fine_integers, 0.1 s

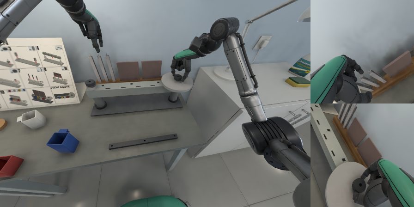R 614 -184 159, 0 -1 -100, 83 56 -1, 24, tips 16 20 125, 14 73 126, 7 45 74, -10 41 65, -22 39 59. L 733 158 247, 0 0 -100, -100 -1 0, 31, tips 15 -15 124, 15 -78 125, 6 -43 74, -10 -40 66, -21 -39 60. Base. Head -8 30. Camera 215 -12 415, 67 -12 -73, -13 -99 4
61354,-18364,15946,14767,27690,-130,2374,1602,2013,12454,1419,7270,12569,655,4504,7384,-968,4084,6543,-2157,3946,5934,73333,15787,24716,-22338,22082,-1,3071,1513,-1507,12398,1534,-7821,12539,617,-4334,7425,-984,-3999,6583,-2139,-3924,5956,0,0,0,-1388,5239

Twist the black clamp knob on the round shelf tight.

61364,-18357,15933,14772,27691,-137,2251,181,2225,12455,2743,7048,12571,651,4498,7343,-967,4084,6514,-2124,3944,5860,73368,15771,24717,-22339,22084,2,3089,1529,-1414,12432,1554,-7826,12511,618,-4335,7435,-986,-3991,6581,-2113,-3956,5952,5,1,-1,-1382,5240
